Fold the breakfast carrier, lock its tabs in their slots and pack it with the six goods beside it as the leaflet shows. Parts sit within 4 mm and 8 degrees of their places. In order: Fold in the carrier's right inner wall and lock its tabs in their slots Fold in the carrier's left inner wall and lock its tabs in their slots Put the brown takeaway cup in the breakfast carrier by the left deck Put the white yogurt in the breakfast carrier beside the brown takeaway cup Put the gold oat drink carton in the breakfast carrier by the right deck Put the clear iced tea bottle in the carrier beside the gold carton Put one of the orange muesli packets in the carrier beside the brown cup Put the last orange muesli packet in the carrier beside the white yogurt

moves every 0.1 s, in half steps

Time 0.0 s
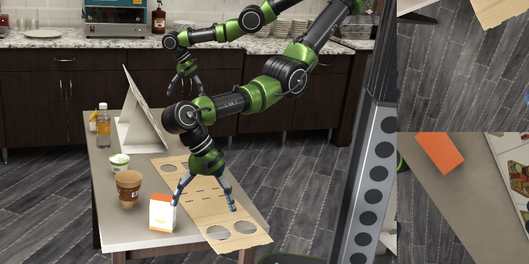C523 R499655727500600500401500515126t500425646i512574647m488574647e561569714 L514655503500600500599500485126t500575645i512426647m488426647e567583554

R505498501 L504498502
R505494518501496502500
R505490545504488502500
R504486580505480504500
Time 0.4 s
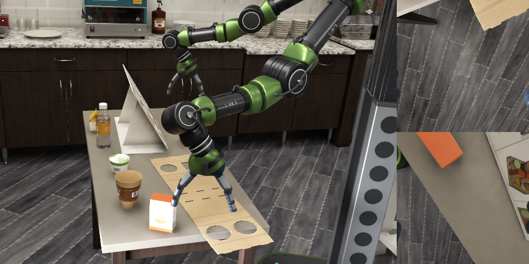C523 R499654731499600502401499511126t500425646i512574647m488574647e562569715 L514655503500600500599500485126t500575645i512426647m488426647e567583554

R504482613506472503500
R506478632510466506500
R512474638512460509500
R523474629515454514500
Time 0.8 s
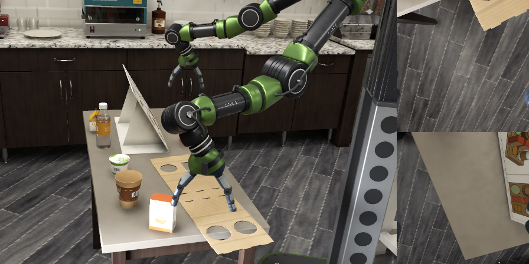C523 R499651753495600506401495491126t500425646i512574647m488574647e563568722 L514655503500600500599500485126t500575645i512426647m488426647e567583554

R535474614517450518500 L503496501
R547472598518450520500
R568470574518446520500
R591466550519444517500
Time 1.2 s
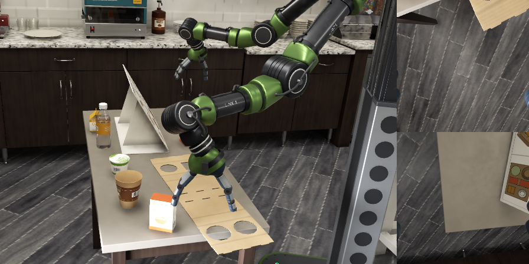C523 R506646769481597511409486461126t500425646i512574647m488574647e578584723 L514655503500600500599500485126t500575645i512426647m488426647e567583554

R612466519516444512500
R628468489513448506500
R632472461507454505500
R632474441505462504500
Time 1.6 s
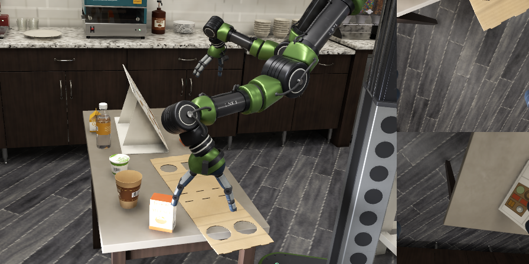C523 R526641767473596510425486435126t500425646i512574647m488574647e603600715 L514655503500600500599500485126t500575645i512426647m488426647e567583554

R628482429502466503500
R623494425499468503500
R601514435499474503500
R569538456498484501500
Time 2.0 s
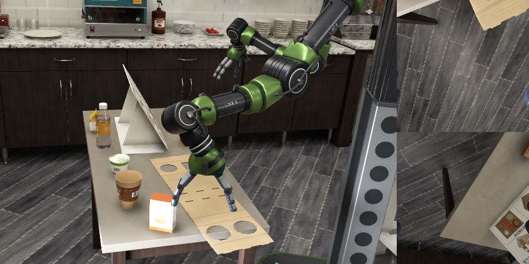C523 R545641755469595506438485423126t500425646i512574647m488574647e625607705 L514655503500600500599500485126t500575645i512426647m488426647e566583554

R538544478
R517532493
R506514499500498500500
R503504501
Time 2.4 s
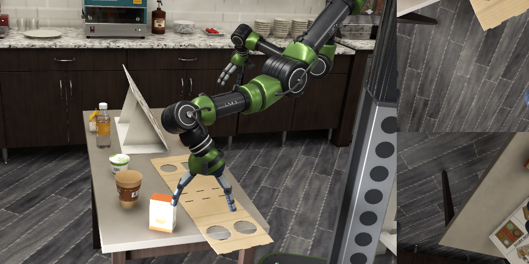C523 R548646753470595505440485422126t500425646i512574647m488574647e631608702 L514655503500600500599500485126t500575645i512426647m488426647e566582554

hold
hold
hold
hold
hold
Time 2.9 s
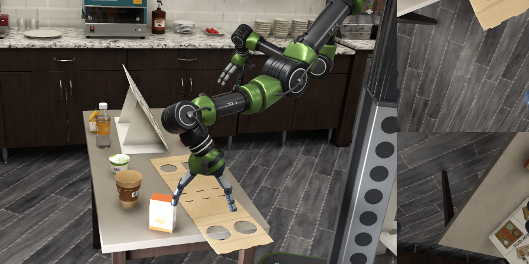C523 R548646753469595505440485422126t500425646i512574647m488574647e632608702 L514655503500600500599500485126t500575645i512426647m488426647e566583554

R502500503
hold
hold
R504498502
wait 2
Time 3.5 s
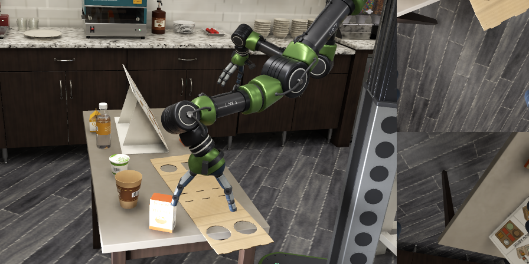C523 R548646754469595505440485422126t500425646i512574647m488574647e632608702 L514655503500600500599500485126t500575645i512426647m488426647e566583554

B501500501
B506496508
B516490522
B528483538
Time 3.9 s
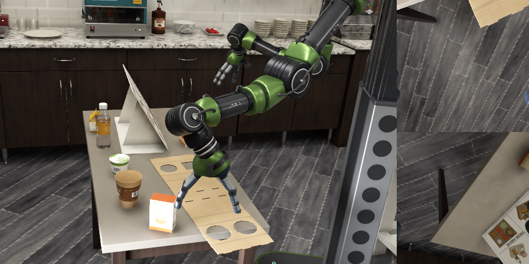C523 R540645752469595504444485419126t500425646i512574647m488574647e627608704 L517655499500600500599500489126t500575645i512426647m488426647e566582554

B538478551
B545474560
B549472566
B550471568
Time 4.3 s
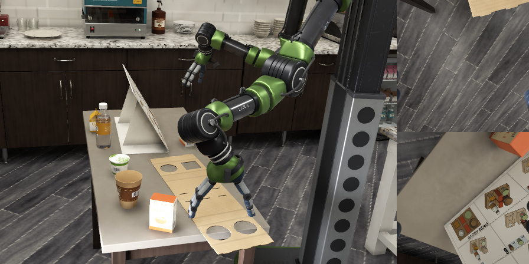C523 R501646745469595498460485410126t500425646i512574647m488574647e599608712 L526655493500600500600500508126t500575645i512426647m488426647e566582554

B548473565
B543476559
B536480549
B526485535
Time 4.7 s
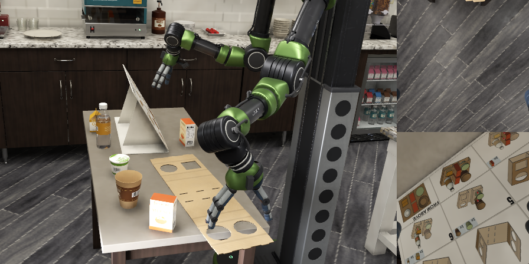C523 R472646732470595493474485405126t500425646i512574647m488574647e570608716 L536655487500600500597500523126t500575645i512426647m488426647e565583554

B514491520
hold
hold
hold
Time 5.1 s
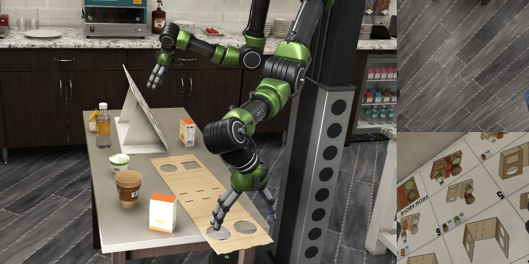C523 R467646729470595492478485404126t500425646i512574647m488574647e564608716 L539655486500600500596500527126t500575645i512426647m488426647e566583554

hold
hold
hold
hold
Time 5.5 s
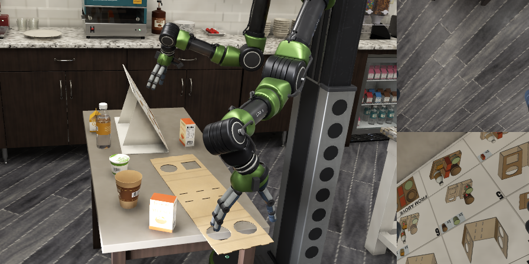C523 R466646728470595492478485404126t500425646i512574647m488574647e564608716 L538655485500600500596500527126t500575645i512426647m488426647e565582554

hold
hold
hold
hold
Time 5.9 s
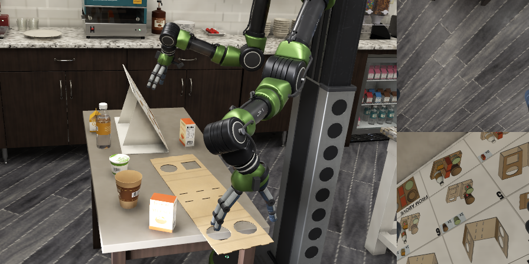C523 R467646728470595492478485404126t500425646i512574647m488574647e564608716 L539655486500600500596500527126t500575645i512426647m488426647e565583554

hold
hold
hold
hold
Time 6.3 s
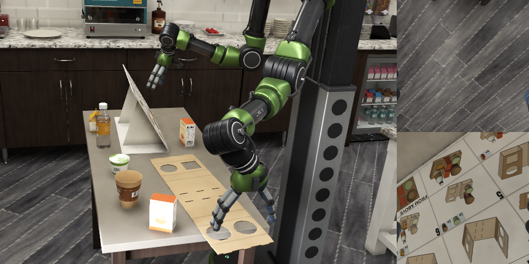C523 R466646728470595492478485404126t500425646i512574647m488574647e564608716 L538655485500600500596500527126t500575645i512426647m488426647e565582554

hold
hold
hold
hold
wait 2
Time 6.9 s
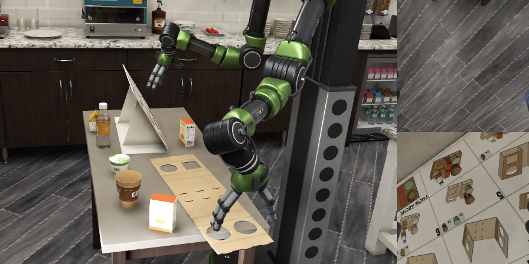C523 R466646728470595492478485404126t500425646i512574647m488574647e564608716 L538655485500600500596500527126t500575645i512426647m488426647e565583554

hold
R514514476497516506500t500507500i500493500m500493500 L486516520491492512500t500492500i500508500m500508500
R524530445495532515500t500512500i500488500m500488500 L469536538483482526500t500488500i500512500m500512500
R536548410487554521500i500489500m500489500 L449560564476468539500t500488500i500512500m500512500
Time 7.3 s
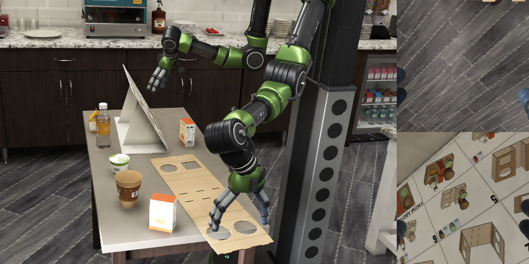C523 R468649723465593494468482407114t500434646i512565647m488565647e566608715 L535659489492599494594510532114t500566646i512435647m488435647e567586558

R546560391480568525500t500511499i500490499m500490499 L435572581475456544500t500489500i500511500m500511500
R549564384469578522500t500511500i500489500m500489500 L431578597488442539500t500489500i500511500m500511500
R548564390460582518500t500511500i500489500m500489500 L430578607506430531500t500489500i500511500m500511500
R543558397456586511500t500512500i500488500m500488500 L435574616523424519500t500489500i500511500m500511500
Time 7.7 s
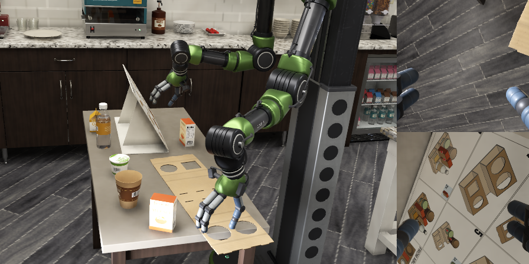C523 R476659703451587498435461435089t500446646i512552647m488552647e574608717 L523672504476595482574530560089t500553646i512448647m488448647e572596572

R539556404454586503500t500511498i500489498m500489498 L443568622533420513500t500489500i500511500m500511500
R535550408455588494500t500511494i500489494m500489494 L456560629537420509500t500489500i500511500m500511500
R534548411454588485500t500512488i500488488m500488488 L467552636540422505500t500489500i500511500m500511500
R533546409460586474500t500511490i500491492m500491492 L477544642539424500500t500489500i500512500m500512500
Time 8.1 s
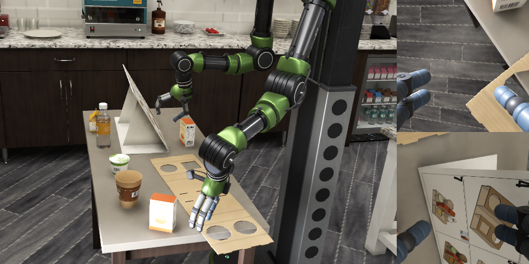C523 R481668688453588501413453486059t500461638i512537639m488537639e573608717 L515683526478597491537517592063t500541646i512460647m488460647e573599578

R533548409467586466500t500508498i500495499m500495499 L485536647540426498500t500488500i500512500m500512500
R532550403473584458500t500502496i500499496m500499496 L493528649543428494500t500488500i500512500m500512500
R532552399478584450500t500503494i500497493m500497493 L498522649548430491500t500487500i500513500m500513500
R535556388483584450500t500501493i500498493m500498493 L505514649550434487500t500487500i500513500m500513500
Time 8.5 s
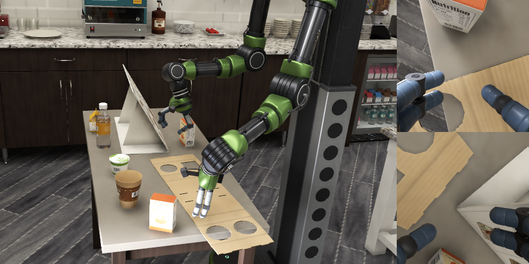C523 R487676674473596506409473531050t500466633i512533635m488533635e563608713 L514687548482598504500496600039t500528646i512473647m488473647e579603588

R538562381485586453500t500502499i500499500m500499500 L509506645553438484500t500487500i500513500m500513500
R542564377485588465500t500510496i500493498m500493498 L510500630548448484500t500491497i500507498m500507498
R543564378484590477500t500503499i500497499m500497499 L510496607541458488500t500496499i500503499m500503499
R540554392487584489500t500508496i500493496m500493496 L507496569528474493500t500493497i500505498m500505498
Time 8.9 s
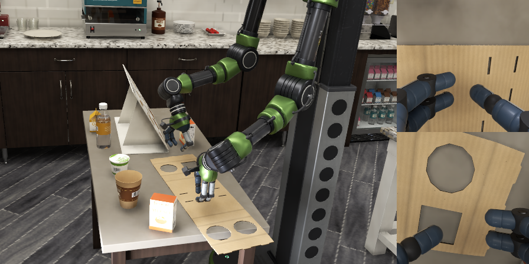C523 R495689651500600505437496578038t500473629i512528631m488528631e554606707 L515688572487595528465469589015t500516644i512484646m488484646e585606596

R533542412487570498500t500495500i500503499m500503499 Lt500486494i500512496m500512496
R521526444491546500500t500495501 L502498512t500500501i500500501m500500501
Lt500495499i500505499m500505499
R501504490 Lt500508504i500495503m500495503
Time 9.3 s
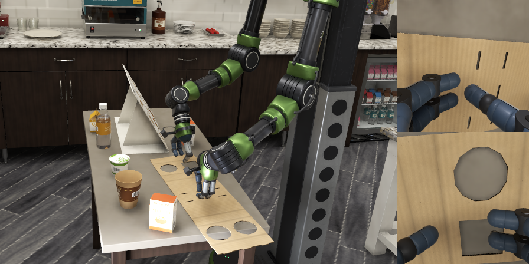C523 R498693641501600501459499591045t500468629i512531630m488531630e555606705 L515688575486594531462466586004t500510643i512489645m488489645e586606598

R499500498497502502500 L501498502
hold
hold
hold
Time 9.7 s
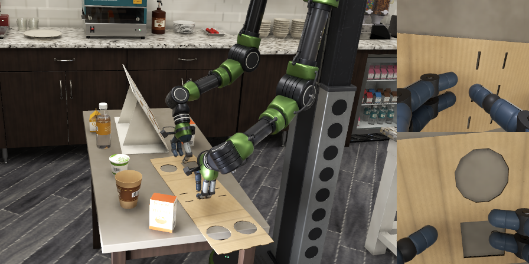C523 R498693641500600500460500591046t500468629i512531630m488531630e556606706 L515688575486594531462466586012t500515645i512486647m488486647e586606598

hold
R500498500 L504498502
hold
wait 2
R500520509 L498520508
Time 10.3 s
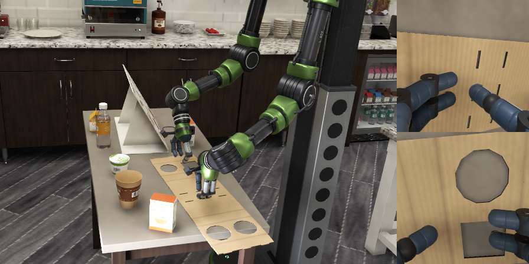C523 R498693641500600500460500591046t500468629i512531630m488531630e556606706 L516688575486594531462466586012t500515645i512486647m488486647e587607598

R500540516500502500500 L492540514500502500500
R501552518 L490552515
R499550514 L493548511
R500542509500502500500 L498542508
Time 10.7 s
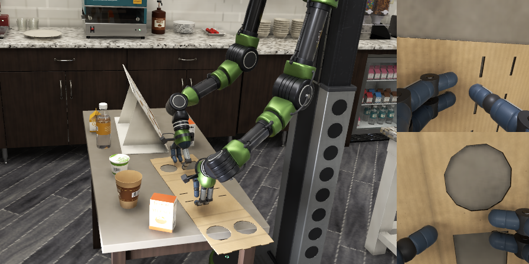C523 R498702643501600500460500592046t500468629i512531630m488531630e553606704 L514696577487594532463466586012t500515645i512486647m488486647e583606595

R501534506 L500532504
R504520502 L502520503
R504510502
Rt500499501 L501502502
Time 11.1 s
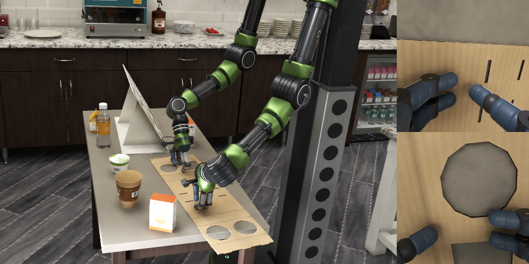C523 R498704643500600500461500592046t500469629i512531630m488531630e552605703 L514699578486594531463466586012t500515645i512486647m488486647e581605593

L501502502499502498500i500499500m500499500
Ri500500501m500500501
Rt500498502
L502500503500500500500
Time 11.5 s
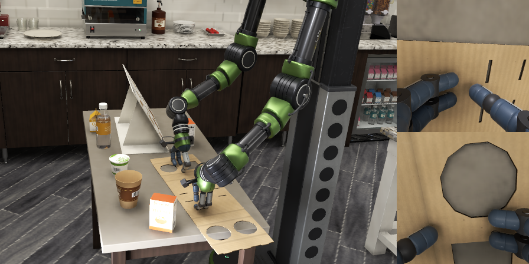C523 R498704643501600500461501592046t500468629i512531630m488531630e552605703 L514700578487594531464466587011t500515645i512487646m488487646e580605593

Li500498501m500497501
Rt500498502 Li500497501
hold
Rm500501501 L501502502
Rt500497502 L501504502m500497501
R508506502i500501501 L506506499i500497501
R517506497 L513504495
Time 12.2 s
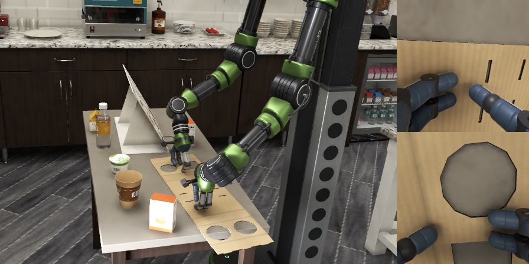C523 R498704643500600500461501592046t500468629i512531631m488531631e552605703 L514700578487594531463466587011t500515645i512487646m488487646e580605593

R526506492 L523504492
R534506487 L532504487i500495502m500495502
R538506485t500496502 L535504485
R538506485 L535504485m500494502
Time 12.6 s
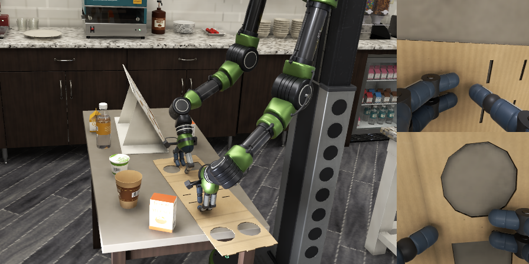C523 R501704641500600500461500592046t500469629i512531631m488531631e554606704 L518700575487594531464466587010t500515645i512488646m488488646e582605593

R531506489 L528506489i500494503m500494503
Li500493503m500493503
Rt500495502
Li500492503m500492503
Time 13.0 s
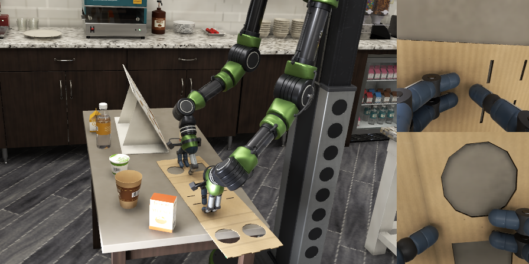C523 R504704640500600500461500592045t500469629i512531631m488531631e555606704 L521700574487594531464466587010t500515645i512488646m488488646e583605593

Li500491503m500491503
hold
R502498499500500500500t500494502 Li500490503m500490503
R504486500 Lm500489504
R506472503i500501500 Li500489504
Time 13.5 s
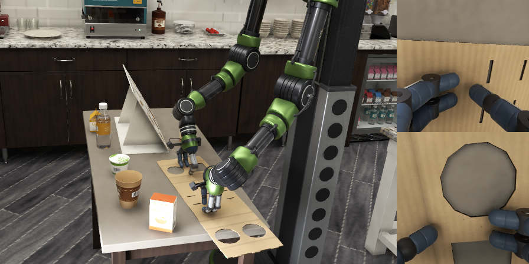C523 R505704640501600500461501592048t500466630i512532631m488532631e556606705 L521700574487594531464466587010t500515645i512488646m488488646e584605593

R500456516t500498500i500500499 L505506501i500489504m500489504
R491446533497498499500t500503498m500500499 Li500488504m500488504
R481450555495498499500
R473458570494500497500t500503499 Lm500487504
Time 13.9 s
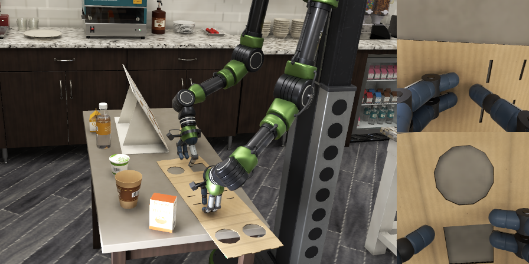C523 R503696644501600498461502592049t500466630i512532630m488532631e560607709 L521700574487594531464466587011t500515645i512487646m488487646e584605593

R474468572494500497500 Li500487504
R477476561494500497500 Lm500487504
R486486540 Li500487504
Lm500486504
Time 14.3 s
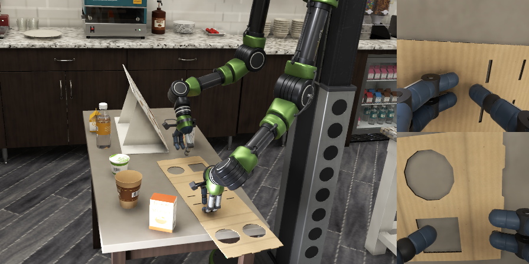C523 R499691655502600494461507592047t500467630i512532630m488532630e563608712 L521700574487594531464466587011t500515645i512487646m488487646e584605593

Li500486504
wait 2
R500498500 Li500485504m500485504
R499502503
R493516516496502498500 L504510500
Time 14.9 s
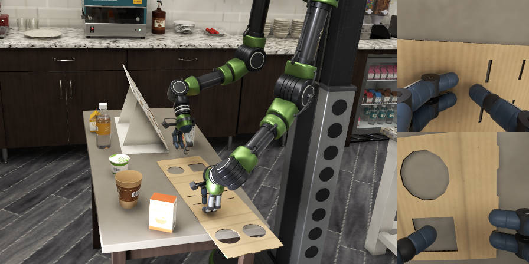C523 R499691656503600494461507592047t500467630i512532630m488532630e563608712 L521700574487594531464466587011t500515645i512487646m488487646e584605593

R489534529490502494500 L504512500
R487548533488504495500 L506514499i500485503m500485503
R488554528491502496500 L506518499i500484504m500484504
R493554516 L506518499
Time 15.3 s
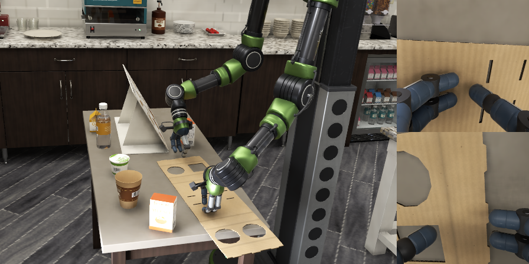C523 R497698661505599488462513592047t500467630i512532630m488532630e559607712 L521700574487594531464466587010t500515645i512488645m488488645e583605593

R499546505 L506518499m500483505
R501530502 L504518500i500482505m500482505
L504518500i500481505m500481505
Li500480506m500480506
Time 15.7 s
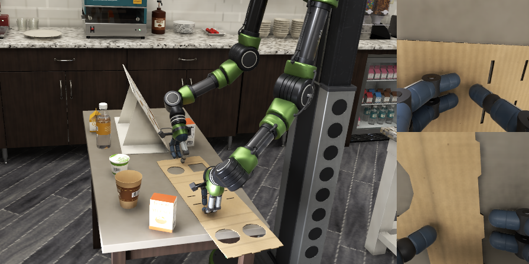C523 R496704662506599488462514592047t500467630i512531630m488531630e556607711 L521700573487594531464466587009t500515645i512489645m488489645e583605592

Li500479506m500479506
Ri500500501m500500501 Li500478506m500478506
hold
R503502494 Li500477506m500477506
R505504485 Li500476507m500476507
R507502480 Lm500475507
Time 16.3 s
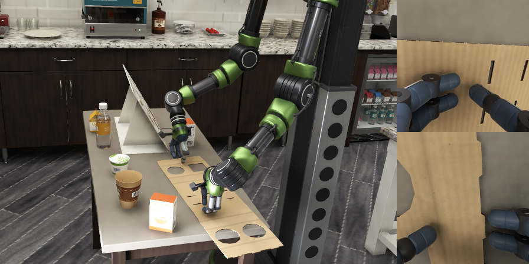C523 R497704661506599488462513592047t500467630i512531630m488531630e556607710 L521700573487594531464466587010t500515645i512489645m488488645e583605592

R509500479 Li500475507
R506492483 Li500475507m500474507
R505482485i500499501 Li500474506
R505466485 Li500474506m500474506
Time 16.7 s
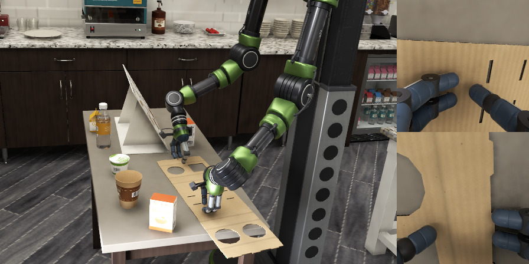C523 R497703659506599488462513592050t500467630i512534631m488534631e557607710 L521700574487594531464466587011t500515645i512487646m488487646e583605593

R505448485i500496500m500495500 Lm500474506
R509432479i500494499m500494499 Li500474506
R511420471i500493498m500492498 Li500473506m500473506
R516414459i500492498m500491498
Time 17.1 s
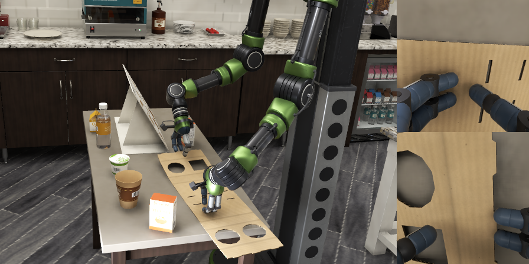C523 R498693657505599488463513592052t500467630i512536633m488536632e562608712 L521700573487594531464467587012t500515645i512486646m488486646e583605593

R519414445i500491497m500490497
R521420444497498499500i500490497m500489497 Lm500474506
R520430450496498498500i500489497m500489497
R509450476494498497500i500490497m500490497
